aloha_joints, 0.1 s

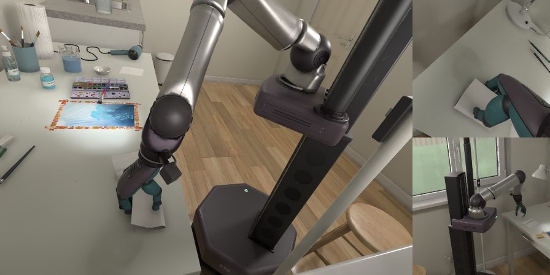R joints -45 70 44 83 103 -42 -105, 220 538 18, -27 -22 -94, 64 69 -35, 18, tips 15 30 124, 21 62 124, 4 63 123, -13 63 122, -28 64 110. Torso joints 674. Camera 23 784 457, 30 -77 -57, -86 -48 19
[-0.784, 1.216, 0.766, 1.443, 1.806, -0.737, -1.835, 0.18, 0.015, 0.030, 0.124, 0.021, 0.062, 0.124, 0.004, 0.063, 0.123, -0.013, 0.063, 0.122, -0.028, 0.064, 0.110, 0.674]

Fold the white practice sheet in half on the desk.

[-0.869, 1.131, 0.618, 1.593, 1.485, -0.602, -1.417, 0.27, 0.015, 0.027, 0.124, 0.021, 0.069, 0.126, 0.004, 0.068, 0.127, -0.013, 0.067, 0.122, -0.028, 0.069, 0.110, 0.673]
